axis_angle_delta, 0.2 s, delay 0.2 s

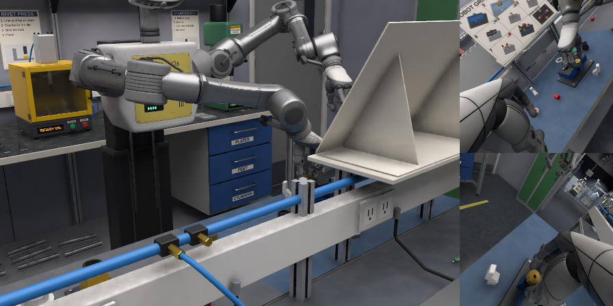R 636 144 88, 0 0 -100, -8 100 0, 29, tips 15 28 134, 26 73 136, 7 73 135, -11 43 71. L 502 417 214, 0 0 -100, -94 34 0, 12, tips 16 -31 122, 18 -71 123, 7 -47 80, -11 -43 71. Camera 1451 -762 501, -76 59 -27, 62 79 -2

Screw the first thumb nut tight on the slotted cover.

right position: -0.1 0.1 -0.1; rotation: -0.01 0.01 1.00 29.6; gripper: 2.9; thumb: 0.0 0.0 -0.1; index: 0.0 0.1 0.0; ring: 0.0 0.0 0.0
left position: 0.0 0.2 -0.1; gripper: 1.2; thumb: 0.0 0.0 0.0; index: 0.0 0.0 0.0; middle: 0.0 -0.1 0.0; ring: 0.0 0.0 0.0
